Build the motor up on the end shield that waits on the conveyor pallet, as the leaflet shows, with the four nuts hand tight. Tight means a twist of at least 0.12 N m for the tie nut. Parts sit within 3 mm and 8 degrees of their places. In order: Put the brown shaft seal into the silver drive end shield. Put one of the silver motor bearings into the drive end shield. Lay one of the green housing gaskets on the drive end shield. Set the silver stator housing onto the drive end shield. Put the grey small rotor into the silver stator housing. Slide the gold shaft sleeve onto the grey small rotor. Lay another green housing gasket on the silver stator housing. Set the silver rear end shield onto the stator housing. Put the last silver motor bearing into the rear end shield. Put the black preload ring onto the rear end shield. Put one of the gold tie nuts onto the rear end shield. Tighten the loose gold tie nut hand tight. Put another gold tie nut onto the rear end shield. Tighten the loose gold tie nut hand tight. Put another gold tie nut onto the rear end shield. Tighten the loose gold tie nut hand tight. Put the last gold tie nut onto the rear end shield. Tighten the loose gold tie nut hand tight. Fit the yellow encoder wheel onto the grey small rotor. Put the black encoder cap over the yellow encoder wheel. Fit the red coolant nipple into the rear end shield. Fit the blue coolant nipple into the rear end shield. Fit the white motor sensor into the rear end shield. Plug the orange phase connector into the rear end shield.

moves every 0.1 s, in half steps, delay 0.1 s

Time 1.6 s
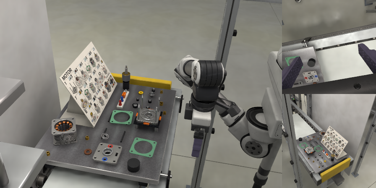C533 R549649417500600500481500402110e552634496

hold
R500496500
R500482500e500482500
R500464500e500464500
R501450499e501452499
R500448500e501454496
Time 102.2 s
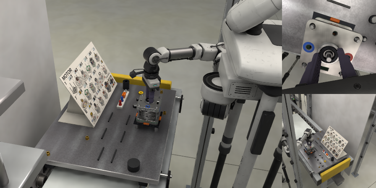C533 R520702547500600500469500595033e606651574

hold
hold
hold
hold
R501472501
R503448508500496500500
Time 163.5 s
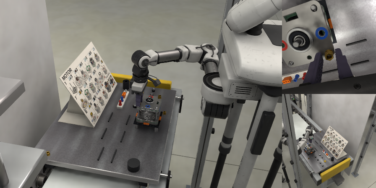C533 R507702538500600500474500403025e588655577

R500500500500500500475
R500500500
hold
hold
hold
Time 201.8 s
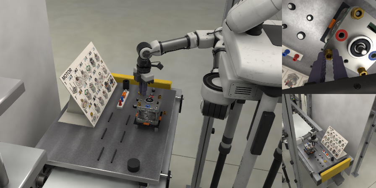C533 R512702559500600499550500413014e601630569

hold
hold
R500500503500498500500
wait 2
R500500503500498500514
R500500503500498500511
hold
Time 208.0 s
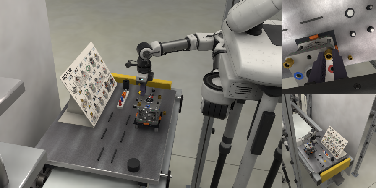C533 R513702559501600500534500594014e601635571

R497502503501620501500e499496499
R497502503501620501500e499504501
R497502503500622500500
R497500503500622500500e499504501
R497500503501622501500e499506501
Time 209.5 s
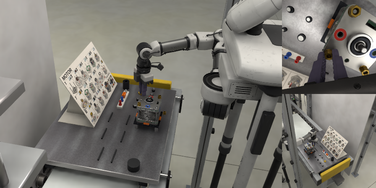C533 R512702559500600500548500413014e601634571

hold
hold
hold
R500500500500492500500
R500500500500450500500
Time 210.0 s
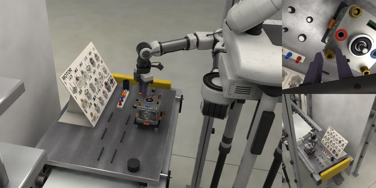C533 R512702559500600500549500413025e601634571

R500500500500406500500
R500500500500384500500
R500500500500380500500
R499500499500380500500
R500500500500380500500e499540510
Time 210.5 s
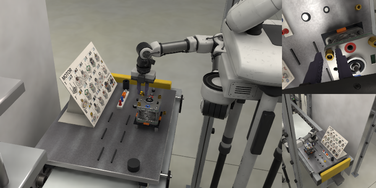C533 R512702559500600500600500493025e601641573

R500500500500380500500
R500502500500380500500
R501502499500378500500
R501500499500378500500
R501500501500380500500
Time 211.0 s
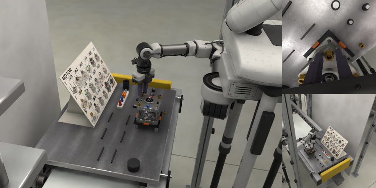C533 R512702559500600500552500585025e601650575

R500500500500380500500
R500500500500380500500
R499500499500378500500
R500500500500378500500
R500502500500380500500
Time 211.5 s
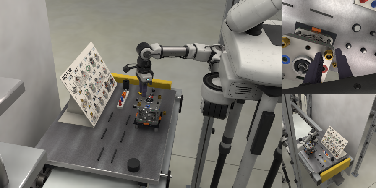C533 R512702559500600500449500586025e600656576

R500500500500380500500e499492499
R500500500500380500500
R499498501500380500500
R499500501500378500500
R497500500500378500500e497496500
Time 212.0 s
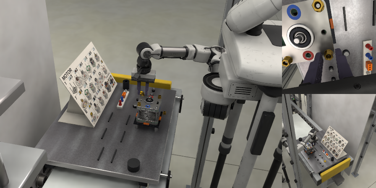C533 R512702559500600500400500494025e600658576

R499500499500380500500e500476497
R500500500500380500500
R501500501500386500500
R500502500500428500500
R500500500500472500500
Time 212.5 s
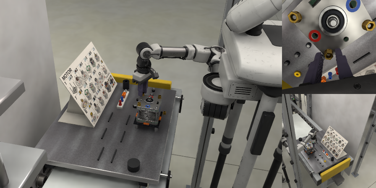C533 R511702559500600500447500415025e600657576

hold
hold
R500500500500500500475
hold
hold
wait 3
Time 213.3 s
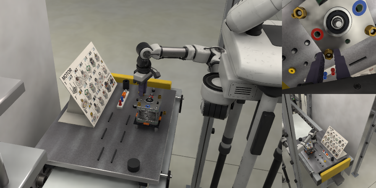C533 R511702559500600500449500414015e600657576

R500500500500508500500
R500500500500550500500
R500500500500594500500
R500500500500616500500
R499500499500620500500
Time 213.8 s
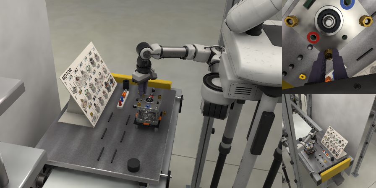C533 R512702559500600500417500444014e600654576

R499500499500620500500
R499500499500620500500
R499500499500620500500
R497500500500622500500
R496500499500622500500
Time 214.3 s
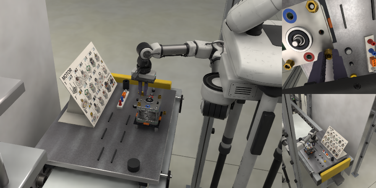C533 R512702559500600500412500547014e601647574

R496500499500620500500
R496500499501620501500
R497500500501622501500
R496500501501622501500
R496500501501620501500
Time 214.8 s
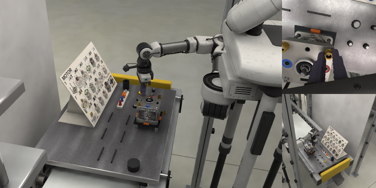C533 R512702559501600500502500600014e601638572

R497500503501620501500
R497500503501620501500e500498500
R497500503501622501500e500506503
R499500504501622501500e500498500
R499502504501622501500e500504500
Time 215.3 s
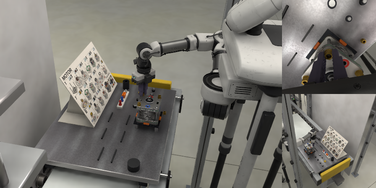C533 R512703558500600499589500545014e601635571

R499502504500622500500
R500502506500620500500e500504500
R500500506501620499500e500504503
R500500506501622499500
R501500504501614499500
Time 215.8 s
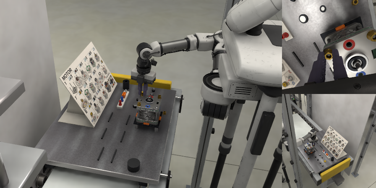C533 R512703558499600499587500451014e601636571

R503500506501572499500
R503500506501528499500
hold
hold
R503500506501500499514
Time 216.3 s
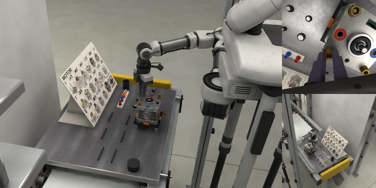C533 R511703558499600500549500413014e601631570

R503500506501500499511
hold
R501500501
R500500500500492500500
R499500499500450500500
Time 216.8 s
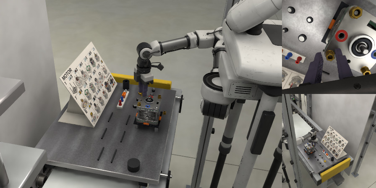C533 R512703559500600500550500413025e601631570

R500500500500406500500e501536513
R500500500500384500500
R500500500500380500500
R500500500500380500500
R500500500500380500500
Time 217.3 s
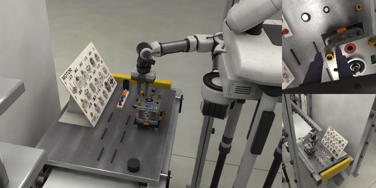C533 R512703559500600500598500482025e601638572

R500500500500380500500
R500502500500378500500e497536509
R500500500500378500500
R500500500501380501500
R499500499500380500500
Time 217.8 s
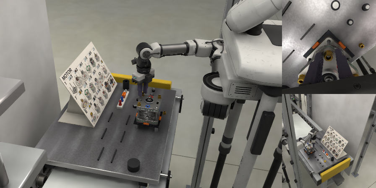C533 R512703559500600500553500585025e601648575

R500500500500380500500
R499500501500378500500
R500500500500378500500
R500500500500380500500
R500500500500380500500
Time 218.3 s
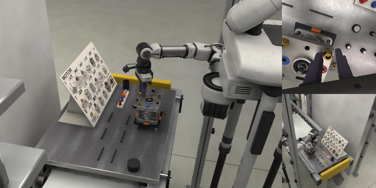C533 R512702560500600500449500586025e600654576

R500500500500380500500
R500500500500378500500e500502500
R500502500500378500500e501490499
R500500500500380500500
R500500500500380500500
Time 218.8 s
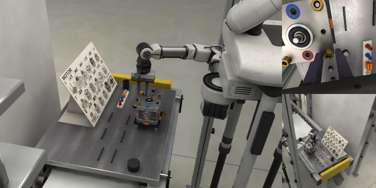C533 R512703560500600500400500494025e600656576

R501500499500380500500
R501500499500380500500e501492499
R500500500500386500500e503478497
R500500500500426500500
hold
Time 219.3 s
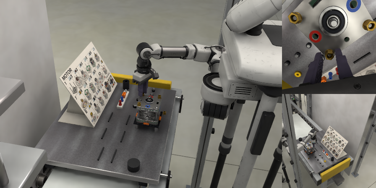C533 R512703559500600500445500417025e600656576

hold
hold
R500500500501500499475
hold
R500500500500500500500
hold
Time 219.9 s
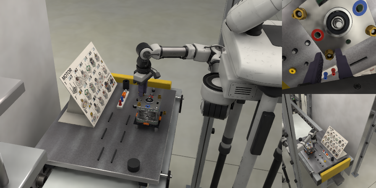C533 R512703559500600500449501414025e600655576

hold
hold
hold
hold
hold
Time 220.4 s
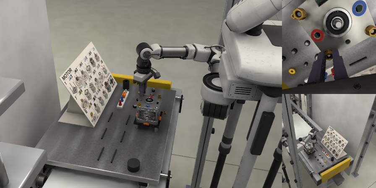C533 R512703559500600500449500414015e600655576

hold
R501500501500526500500
R500500503500570500500
R500500503500602500500
R500500503500614500500
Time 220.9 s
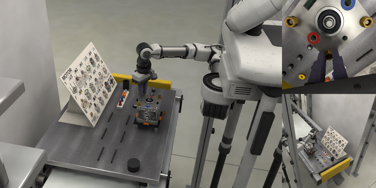C533 R512703559500600500425500434014e600654576

R500500503500616500500
R500500503500618500500
R499500501500618500500
R499500501500618500500
R499500501500616500500
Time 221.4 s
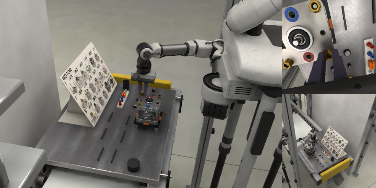C533 R512703559500600500405500532014e601648574

R499500501500616500500
R499500501500618500500
R499500501500618500500
R497500503501616499500
R497500503501616499500
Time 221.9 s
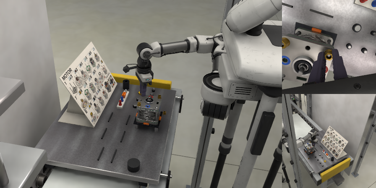C533 R512703559500600500490500599014e601638572

R497500503500618500500e499474493
R499500501501618501500e501502501
R499500501501618501500
R500500503501616501500e499500499
R500500503500606500500e500510503
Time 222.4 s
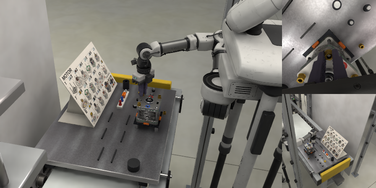C533 R512703559500600499575500567014e601635571

R499500504500586500500
R499500504500572500500
R500500503503566500500e497484494
R500500503501564499500e499504501
R500500503500564500500e500518506
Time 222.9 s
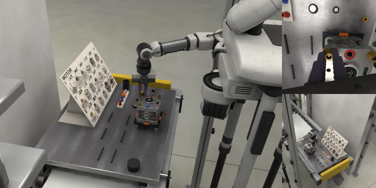C533 R512703559500600500600500501014e601634571

R500500503500552500500
R500500503501528501500
hold
R500500503500504500500
hold
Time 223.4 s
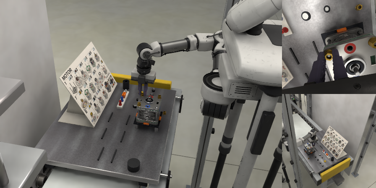C533 R512703559500600500596500473015e601636571

hold
R500500503501502499515
R500500503501500499511
hold
hold
hold
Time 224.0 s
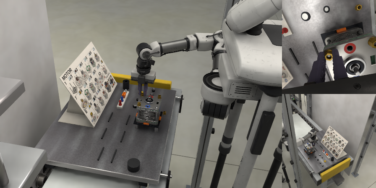C533 R512703559500600500596500473023e601636571

hold
hold
hold
Re501522507
Re502554516
Re500574520
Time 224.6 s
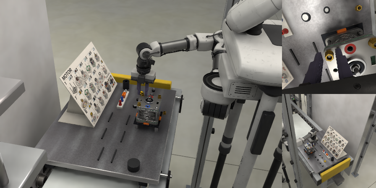C533 R512703559500600500596500473026e601637572

Re496580518
Re494576514
Re492578511
hold
hold
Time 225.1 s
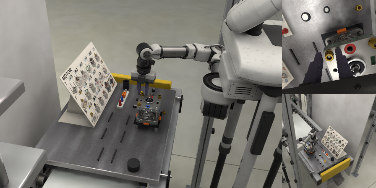C533 R512703559500600500596500473026e600657576

Re477596503
R501486499500500500503e463618503
R503464500e476560502
R517446506500502500500e497492500
R540448508500504500500
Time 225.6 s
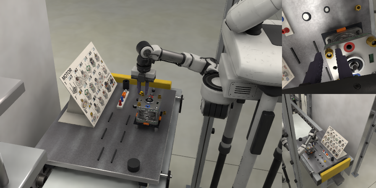C533 R512698559500600500596500473026e595672577

R564472515500504500500
R584504523500504500500
R589532526500506500500
R585554525500506500500
R571574519
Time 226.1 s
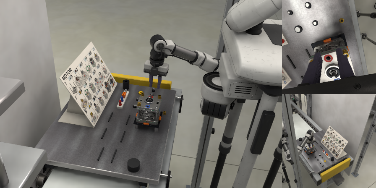C533 R529695564499600500595501469029e611675572

R551582511500502497500e553576460
R527556504e522560474
hold
R503502500500500500500
R501500499
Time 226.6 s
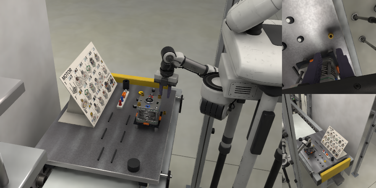C533 R540710566500600500594500467029e623688564

hold
R497500500 B500500499
R494500497 B500501496
R490500496500496500500 B500503493
R487500493500494500500 B500505489
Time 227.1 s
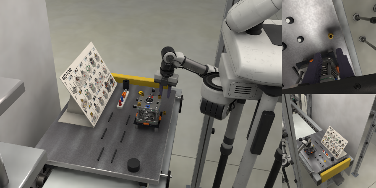C533 R540710566500600500594500466029e623688564

R484500490500494500500 B500507485
R480500489500494500500 B500508482
R479500487500492500500 B501509480
R477500486500490500500 B501509479
R476500487500490500500 B501510478
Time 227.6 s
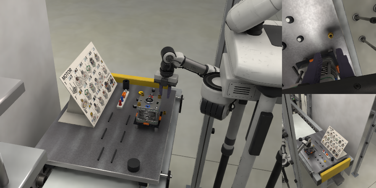C533 R540710566500600500594500467029e623688564

R476498487500492500500 B500510478
R479498487500492500500 B500509478
R479500487500492500500 B500508480
R482502490500494500500 B501507483
R486500492500494500500 B501506486
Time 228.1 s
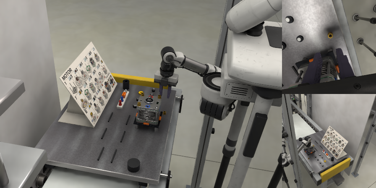C533 R540710566500600500594500467029e623686564

R490500493 B500505489
R494500497 B500503493
hold
R497500500
R497500500500498500500
